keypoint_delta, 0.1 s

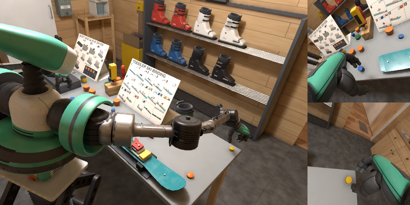R 453 742 805, -1 100 2, 95 0 31, 37, tips 16 21 124, 24 72 126, 6 73 125, -10 40 66, -22 40 59. L -491 645 1080, -1 100 0, -39 0 -92, 63, tips 15 -8 125, 24 -85 125, 6 -86 126, -10 -40 66, -22 -39 60. Base. Camera 817, 3 55 83, 100 -5 0

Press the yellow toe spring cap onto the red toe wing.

R504531502507501502499500495t500500500i500500500m500500500r500500500l500500500 L500500500t500500500i500501500m500501500l500500500 B500500500
